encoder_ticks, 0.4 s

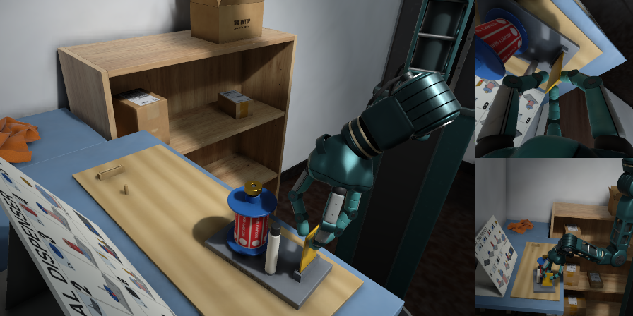R joints -8 -3 120 -47 -106 -87, 407 -44 962, 30 -6 -95, 10 99 -3, 20, tips 0 -19 152, 16 9 153, -16 9 152. Torso joints 799. Camera 827 84 1344, -72 -48 -51, -57 82 4
1952,2018,3415,1517,842,1053,20,0,-19,152,16,9,153,-16,9,152,799

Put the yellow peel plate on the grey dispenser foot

1948,2045,3527,1484,791,892,29,0,-25,152,21,12,153,-21,13,152,799
